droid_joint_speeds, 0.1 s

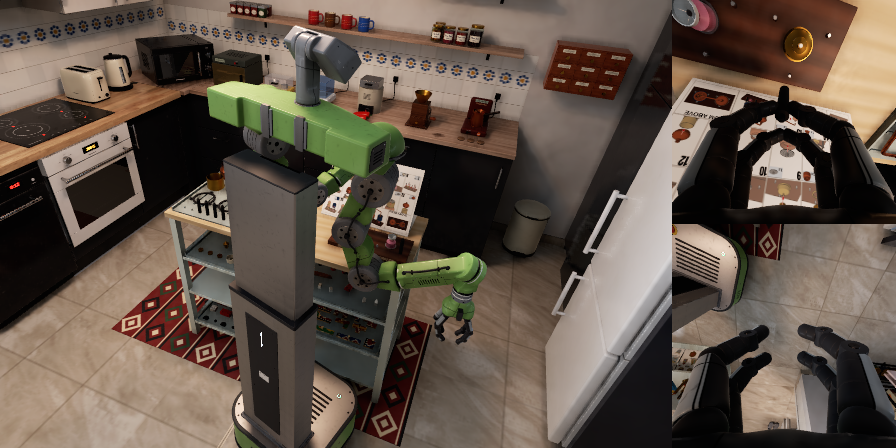R joints 70 -17 25 108 108 154 106, 151 -499 92, -9 -4 -100, 43 -90 0, 31, tips 18 -24 147, 18 23 146, -18 24 147, -18 -24 146. L joints -15 12 34 72 110 154 64, 541 86 175, 7 6 -100, -46 89 2, 8, tips 18 10 146, 18 -14 146, -18 -5 145, -18 4 145. Torso joints 819. Base. Camera -802 -678 1109, 68 46 -58, 59 -81 6

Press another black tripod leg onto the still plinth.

[0.00, 0.00, 0.00, 0.00, 0.00, 0.00, 0.00, 0.76, 0.000, 0.000, 0.000, 0.000, 0.000, 0.000, 0.000, 0.000, 0.000, 0.000, 0.000, 0.000, -0.43, 0.61, -0.66, -0.21, 0.65, -0.75, 0.34, 1.00, 0.000, 0.000, 0.000, 0.000, 0.000, 0.000, 0.000, 0.000, 0.000, 0.000, 0.000, 0.000, 0.000, 0.000, 0.000, 0.00]
